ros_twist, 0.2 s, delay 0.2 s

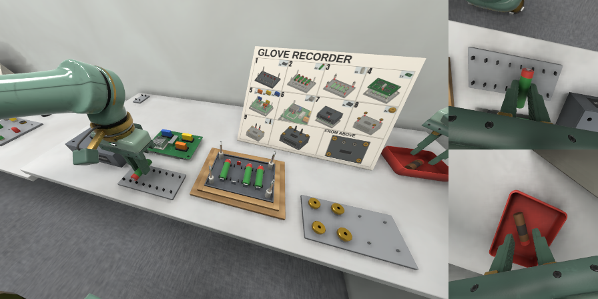R 670 -451 873, 0 0 -100, 77 64 0, 31. L 415 301 870, 0 0 -100, 3 100 0, 16. Base. Camera 236 22 1184, 68 19 -70, 27 -96 0

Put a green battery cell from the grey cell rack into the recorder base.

right_twist: {linear: {x: -0.074, y: 0.073, z: 0.082}, angular: {x: 0.00, y: -0.01, z: -0.08}}
right_gripper: {position: 0.036}
left_twist: {linear: {x: 0.016, y: -0.042, z: 0.030}, angular: {x: 0.00, y: 0.00, z: -0.67}}
left_gripper: {position: 0.010}
cmd_vel: {linear: {x: 0.000, y: 0.000}, angular: {z: 0.00}}
